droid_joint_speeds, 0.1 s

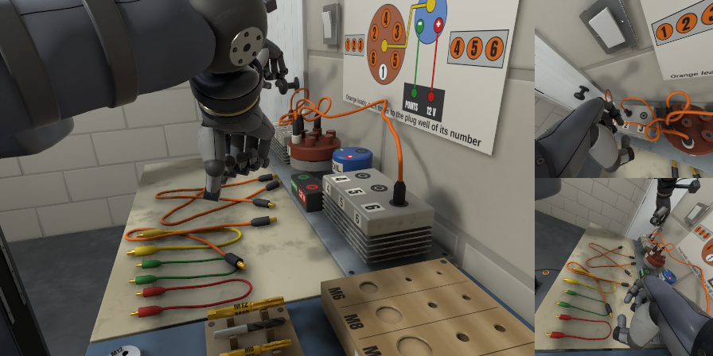R joints 30 80 -26 113 115 -75 -41, 391 -307 143, -16 6 -98, 34 94 1, 11, tips 17 28 107, 17 66 107, 6 43 74, -10 40 66, -21 39 59. L joints 92 30 -84 106 57 -106 110, 560 117 201, 6 -7 -100, -77 -63 0, 9, tips 17 -30 107, 18 -65 107, 6 -43 75, -10 -40 66, -21 -39 59. Torso joints 705. Base. Camera 372 -721 321, 18 91 -37, 98 -21 -6

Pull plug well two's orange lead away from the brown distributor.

[0.06, -0.01, 0.02, 0.00, 0.02, -0.06, 0.04, 0.88, 0.000, 0.000, 0.000, 0.000, 0.000, 0.000, 0.000, 0.000, 0.000, 0.000, 0.000, 0.000, 0.000, 0.000, 0.000, -0.12, -0.39, -0.17, -0.50, -0.19, -0.03, 0.27, 0.90, 0.000, 0.000, 0.000, 0.000, 0.000, 0.000, 0.000, 0.000, 0.000, 0.000, 0.000, 0.000, 0.000, 0.000, 0.000, -0.025, 0.000, 0.000, 0.00]
